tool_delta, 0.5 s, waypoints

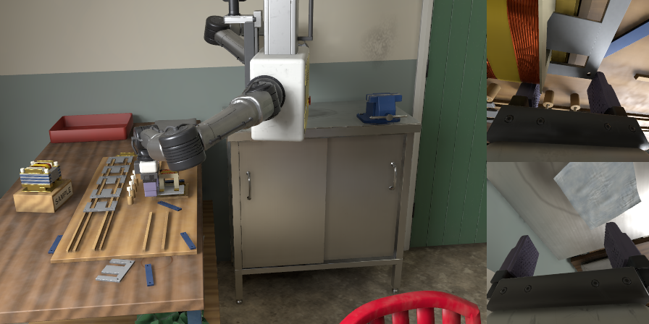R 176 421 2413, 0 100 0, -16 0 -99, 94. L -311 652 1545, 0 100 0, 8 0 -100, 63. Base. Camera 703, -1 35 94, 100 2 0

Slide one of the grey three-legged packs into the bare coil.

R500500500 L499488500500500500490 B500500500
